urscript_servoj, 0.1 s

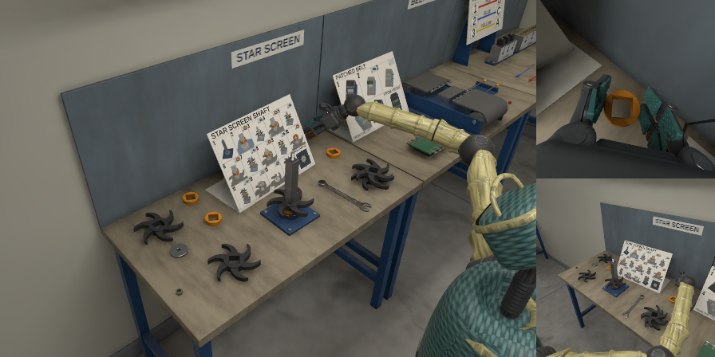R joints 130 73 51 74 113 44 -18, 876 -747 71, 76 13 -64, 17 -99 1, 56. Torso joints 329. Base. Camera 212 806 1062, 39 -70 -60, -87 -49 0
servoj([2.2696, 1.2709, 0.8915, 1.2919, 1.9777, 0.7643, -0.3116])
rq_move(127)
set_torso([0.329])
set_base([0.000, 0.000, 0.0000])

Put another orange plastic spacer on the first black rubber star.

servoj([2.3180, 1.2932, 0.9397, 1.3047, 2.0309, 0.8685, -0.4185])
rq_move(149)
set_base([0.000, 0.000, 0.0002])
